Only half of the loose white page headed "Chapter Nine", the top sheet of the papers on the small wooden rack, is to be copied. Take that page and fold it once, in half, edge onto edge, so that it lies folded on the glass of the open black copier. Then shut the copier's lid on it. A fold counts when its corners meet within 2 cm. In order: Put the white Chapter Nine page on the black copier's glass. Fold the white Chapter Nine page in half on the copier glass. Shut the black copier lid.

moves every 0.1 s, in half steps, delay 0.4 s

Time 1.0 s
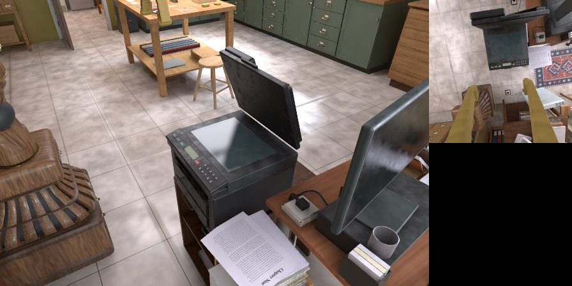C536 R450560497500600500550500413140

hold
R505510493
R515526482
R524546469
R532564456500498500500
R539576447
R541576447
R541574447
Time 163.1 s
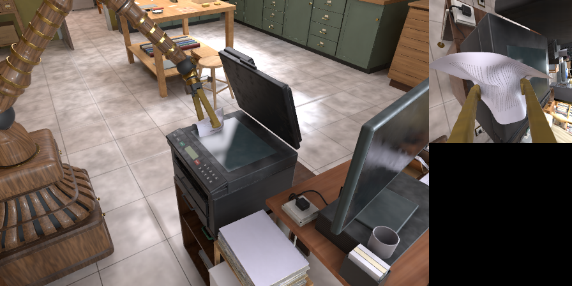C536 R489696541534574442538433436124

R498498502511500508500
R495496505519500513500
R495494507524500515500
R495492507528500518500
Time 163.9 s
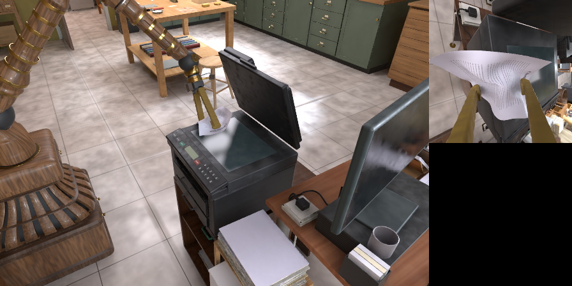C536 R488695542528583452543445429125

R497504504537500523500
R498506502535500523500
R498510500534500521500
R496512499530498518500
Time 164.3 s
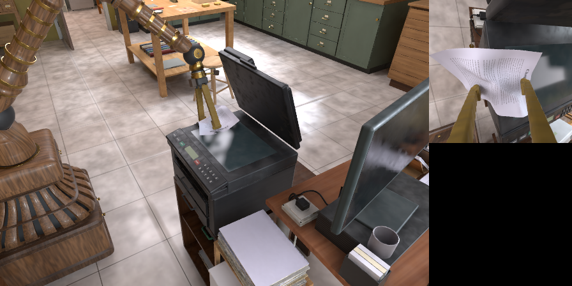C536 R487691544517594472548467419126

R496516499524498515500
R497518494519500513500
R496518483
R494516471
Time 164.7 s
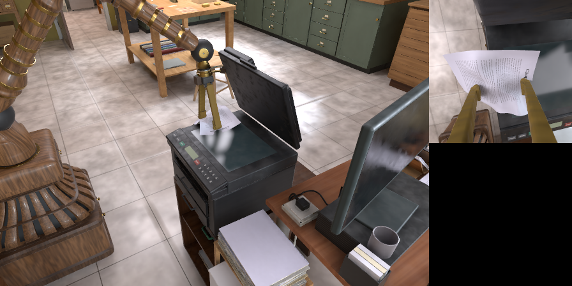C536 R487687545505600492550491414125

R493514463
R494512457509500507500
R492512453
R493512449
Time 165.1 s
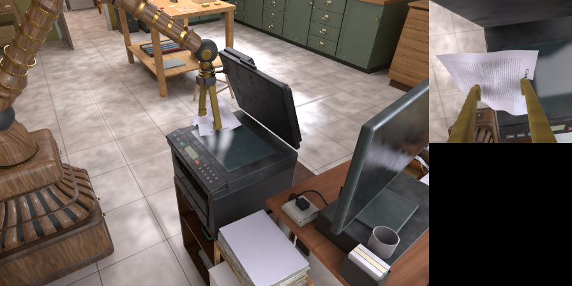C536 R487685543501600499551499414124

R494510451
R495510459
R496510469
R495510477
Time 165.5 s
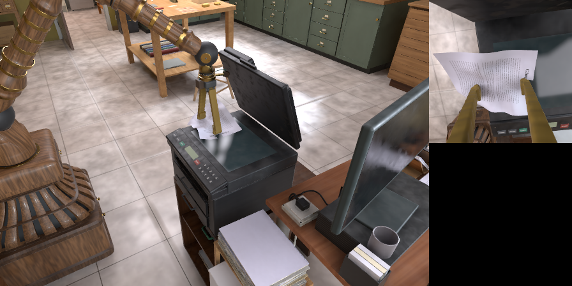C536 R487685535500600501551501414124

R496508485
hold
R497510496
hold
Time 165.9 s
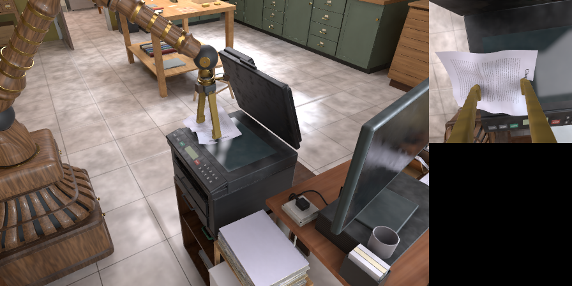C536 R486685526499600502552502414124

hold
R498502500
R498494500502500502500
R498480498500500500500
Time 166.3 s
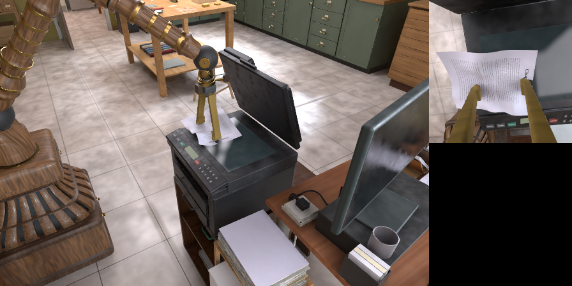C536 R486685524499600502551502414124

R500468500498500500500
R509462507498500500500
R520462513496500497500
R532470518
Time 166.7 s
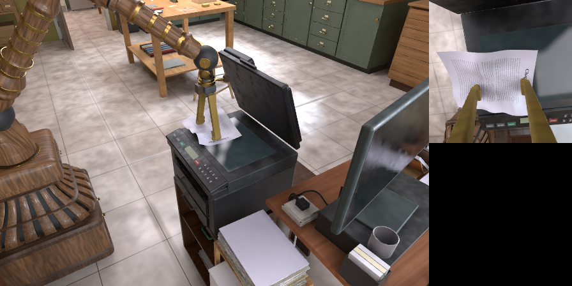C536 R486684524498600502551503414124

R535482523
R530492520
R520496513
R511498506
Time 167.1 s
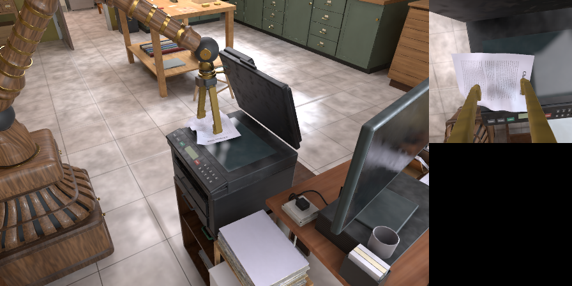C536 R488676526500600500552500414124

hold
R500498500
hold
hold
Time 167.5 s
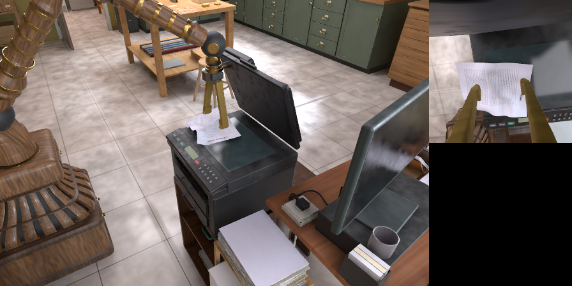C536 R494674530500600500552500414124

hold
R500510500500506500500
R500522500500514500500
R500536500500520500500
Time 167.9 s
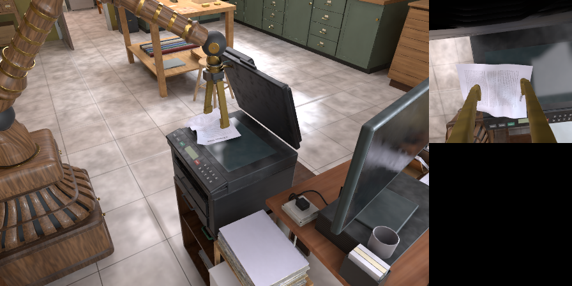C536 R495674530500600500552500414124

R502542500500522500500
R500534502500514500500
R500520502
R500514500
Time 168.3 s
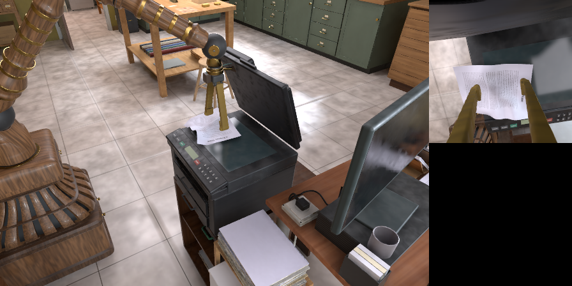C536 R495677530500600500545500411124

R500514498
R500512500
R500510500
hold
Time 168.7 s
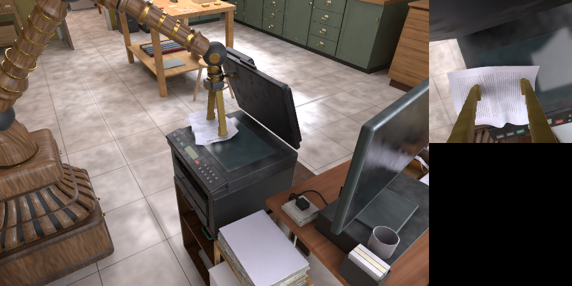C536 R495684530500600500537500407124

hold
hold
hold
hold
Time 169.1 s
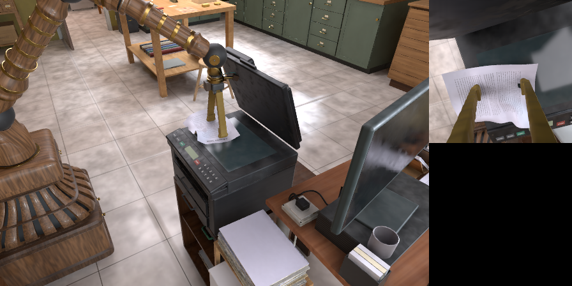C536 R495685530500600500537500407124

R498506500500494500500
R498506502500488500500
R497506504500484500500
R495504507500482502500
R490504511500482502500
R487504519500484500500
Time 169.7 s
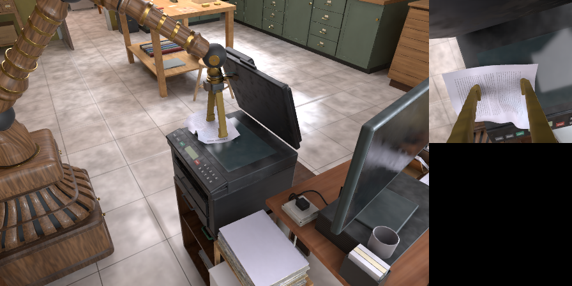C536 R495685530500600500540500408124

R485504524500490500500
R480504530500494500500
R477504533
R479504536
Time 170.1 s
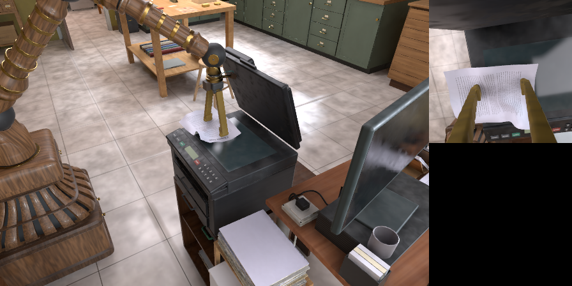C536 R494685532500600500551500414124

R480504532
R482504528
R487504522
R490504515
